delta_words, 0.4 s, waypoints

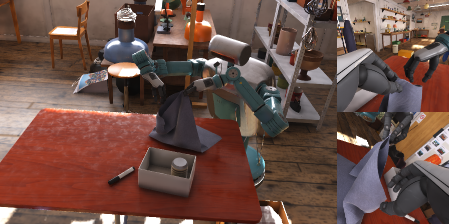R -12 736 1311, 12 98 -16, 57 -20 -80, 36, tips 15 22 125, 21 72 125, 4 72 125. L 115 672 1282, -64 69 34, 65 26 71, 0, tips 14 -36 126, 20 -51 126, 5 -51 125. Camera 1684, 2 52 85, 100 -5 0

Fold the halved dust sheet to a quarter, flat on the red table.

R right 13 near 16 tipaway 1 ccw 3 tipleft 1 close 1t500500500i500500500m500500500 L right 0t503478493i500511496m500505498
